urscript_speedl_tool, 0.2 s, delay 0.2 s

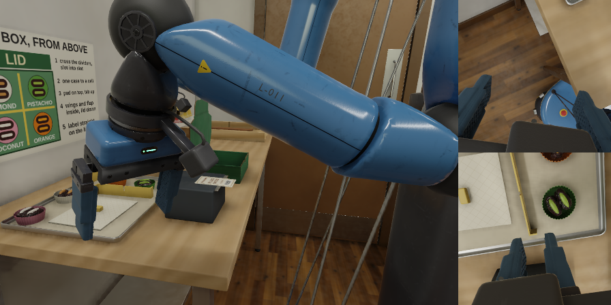R -200 176 696, -15 99 3, 18 0 98, 24. L -124 166 340, -24 94 25, 72 0 70, 94. Base. Camera 1100, 1 24 97, 100 -3 0

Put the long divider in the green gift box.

speedl(in_tool([0.080, -0.021, 0.098, -0.01, -0.22, -0.02]), a=5) # right
rq_move(198) # right
speedl(in_tool([0.000, 0.000, 0.000, 0.00, 0.00, 0.00]), a=5) # left
rq_move(0) # left
set_base([0.000, 0.000, 0.00])
